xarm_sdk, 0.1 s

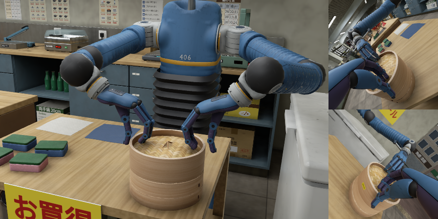R 951 83 888, -3 26 -97, -12 96 26, 34, tips 15 17 144, 23 66 142, 6 66 143, -11 67 138. L 928 272 890, 2 -14 -99, -12 98 -14, 34, tips 15 -17 145, 23 -66 142, 6 -66 142, -11 -67 138. Camera 1719 409 1229, -91 -29 -30, -31 95 3
right.set_servo_cartesian([951.2, 82.9, 887.9, 165.0, 0.1, -173.1])
right.set_gripper_position(251)
right.move_thumb(14.9, 16.7, 144.4)
right.move_index(22.6, 65.6, 142.2)
right.move_middle(6.4, 66.3, 142.6)
right.move_ring(-10.5, 66.9, 137.8)
left.set_servo_cartesian([927.5, 271.9, 889.8, -172.0, 0.2, -172.8])
left.set_gripper_position(249)
left.move_thumb(14.7, -17.0, 144.5)
left.move_index(23.3, -66.2, 141.8)
left.move_middle(6.2, -65.9, 142.0)
left.move_ring(-10.9, -67.1, 137.7)

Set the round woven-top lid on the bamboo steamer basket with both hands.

right.set_servo_cartesian([951.4, 82.7, 893.7, 165.0, 0.1, -173.1])
right.set_gripper_position(250)
right.move_thumb(15.0, 16.5, 144.4)
right.move_index(22.6, 65.7, 142.1)
right.move_middle(6.4, 66.4, 142.5)
right.move_ring(-10.5, 67.0, 137.7)
left.set_servo_cartesian([928.0, 272.2, 896.4, -172.0, 0.2, -172.8])
left.set_gripper_position(251)
left.move_thumb(14.8, -17.1, 143.9)
left.move_index(23.2, -65.7, 141.7)
left.move_ring(-10.9, -66.6, 137.7)
